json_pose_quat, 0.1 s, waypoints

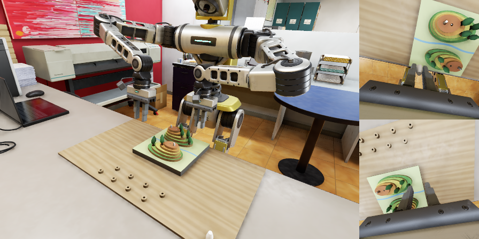R 377 -110 158, 10 0 -99, 0 -100 0, 31. L 248 90 139, 0 0 -100, 0 -100 0, 17. Base. Camera 894 417 496, -76 -50 -43, -56 82 4
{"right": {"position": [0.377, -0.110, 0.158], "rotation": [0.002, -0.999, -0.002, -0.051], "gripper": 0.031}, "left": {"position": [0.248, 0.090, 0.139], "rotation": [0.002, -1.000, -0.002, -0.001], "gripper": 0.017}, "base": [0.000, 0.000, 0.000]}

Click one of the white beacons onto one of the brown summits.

{"right": {"position": [0.376, -0.199, 0.143], "rotation": [-0.001, -1.000, -0.002, -0.004], "gripper": 0.035}, "left": {"position": [0.255, -0.019, 0.141], "rotation": [-0.002, -1.000, -0.001, -0.003], "gripper": 0.009}}
